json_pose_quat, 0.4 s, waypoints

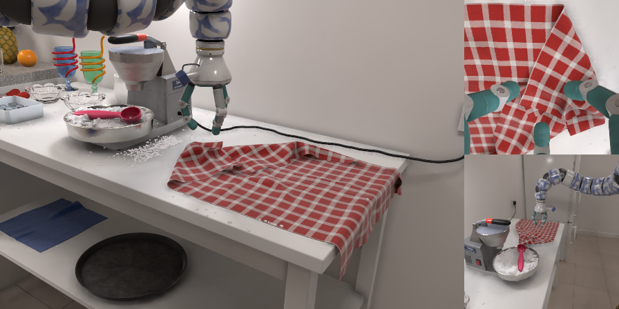R 591 -356 126, 0 0 -100, 49 87 0, 52, tips 0 -34 146, 29 17 147, -29 17 147. Camera -137 -893 406, 78 51 -36, 56 -83 3
{"arm": {"position": [0.591, -0.356, 0.126], "rotation": [0.001, 0.254, 0.967, 0.000], "gripper": 0.052, "thumb": [0.000, -0.034, 0.146], "index": [0.029, 0.017, 0.147], "middle": [-0.029, 0.017, 0.147]}}

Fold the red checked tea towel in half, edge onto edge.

{"arm": {"position": [0.613, -0.358, 0.101], "rotation": [0.001, 0.026, 1.000, 0.002]}}
